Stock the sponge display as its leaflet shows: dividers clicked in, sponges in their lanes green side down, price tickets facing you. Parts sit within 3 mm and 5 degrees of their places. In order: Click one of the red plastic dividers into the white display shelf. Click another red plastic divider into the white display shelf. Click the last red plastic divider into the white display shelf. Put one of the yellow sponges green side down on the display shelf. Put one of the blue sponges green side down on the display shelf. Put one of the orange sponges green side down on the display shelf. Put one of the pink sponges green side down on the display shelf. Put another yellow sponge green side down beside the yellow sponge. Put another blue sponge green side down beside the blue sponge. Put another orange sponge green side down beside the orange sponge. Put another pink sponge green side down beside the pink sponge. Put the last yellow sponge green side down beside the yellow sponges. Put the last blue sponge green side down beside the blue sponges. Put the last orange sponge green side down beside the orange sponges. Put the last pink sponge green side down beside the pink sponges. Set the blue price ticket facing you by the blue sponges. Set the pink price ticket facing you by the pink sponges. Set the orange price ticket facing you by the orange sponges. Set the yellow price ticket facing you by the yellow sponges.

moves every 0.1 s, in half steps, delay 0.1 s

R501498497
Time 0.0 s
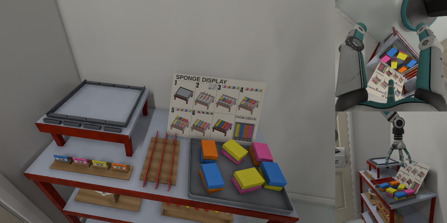C538 R628553304500600500404500529158t500410647i585472647m553573647r447573647l415472647e589427234

Ri502499499l498499499
Ri510497495l490497495
Ri519494489l481494489
Ri518494489l482494489
Ri516495489l484495489
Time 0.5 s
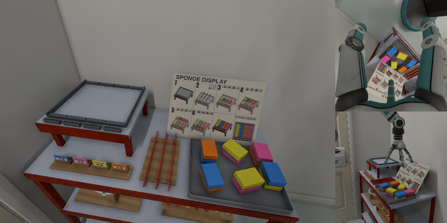C538 R628553304500600500404500529158t500410647i601467638m553573647r447573647l399467638e589427234

Ri512496491l488496491
Ri507498494l493498494
Ri504499496l496499496
hold
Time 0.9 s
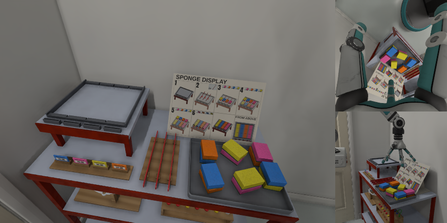C538 R628553304500600500404500529158t500410647i611464631m553573647r447573647l389464631e589427234

B500502500
B501508500
B501516500
B502525500
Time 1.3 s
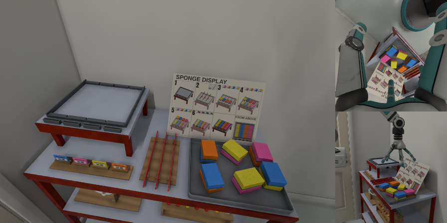C538 R627553305500600500404500529158t500410647i612464629m553573647r447573647l388464629e588427235

B503533500
B504540500
B504546500
B504552500
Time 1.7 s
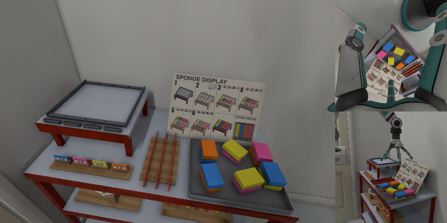C538 R610553312500600500404500529158t500410647i612464629m553573647r447573647l388464629e571427242

B504558501
B505562501
B505565500
B505567500
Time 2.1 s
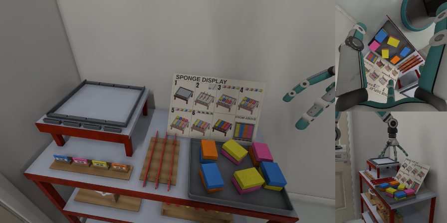C538 R585553321500600500404500529158t500410647i612464629m553573647r447573647l388464629e546427251

B505569500
B506569501
B506569501
B506567500
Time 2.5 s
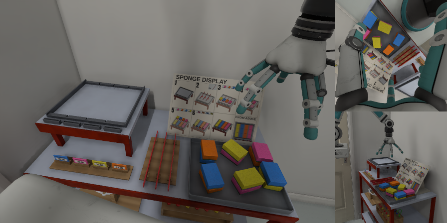C538 R557553332500600500404500529158t500410647i612464629m553573647r447573647l388464629e519427262

B505564500
B505560500
B504556500
B504551500
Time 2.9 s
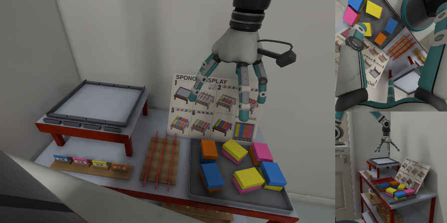C538 R535553341500600500404500529158t500410647i612464629m553573647r447573647l388464629e500427270

B504545500
B503538500
B502530501
B502522501
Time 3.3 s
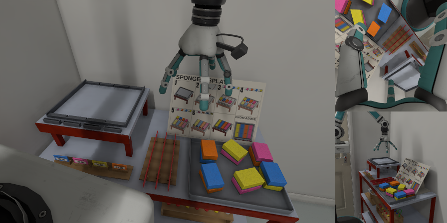C538 R517553348500600500404500529158t500410647i612464629m553573647r447573647l388464629e478427278

B502514500
B501507500
hold
hold
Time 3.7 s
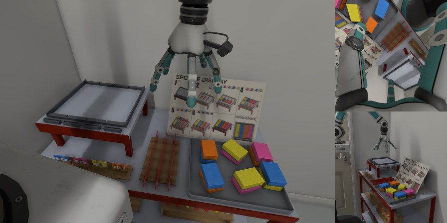C538 R513553350500600500404500529158t500410647i612464629m553573647r447573647l388464629e475427280

hold
hold
hold
R501506497e500506500
